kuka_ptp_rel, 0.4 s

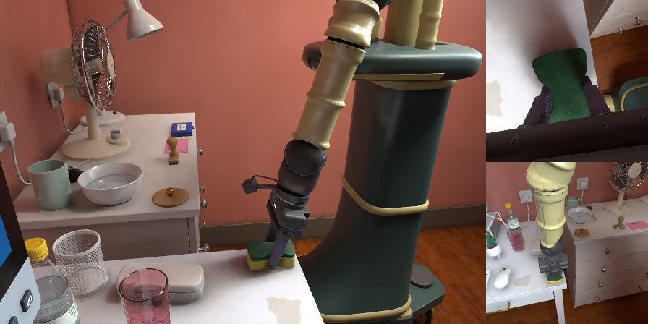R joints -70 80 -15 92 14 2 54, 366 409 761, 27 1 -96, 0 -100 -1, 43. Torso joints 830. Camera 508 1037 1252, -12 -91 -41, -99 13 -1

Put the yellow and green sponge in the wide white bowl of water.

PTP_REL {A1 1.86, A2 -2.56, A3 1.09, A4 6.17, A5 -0.99, A6 -4.28, A7 -1.35}
GRIP(40.1)
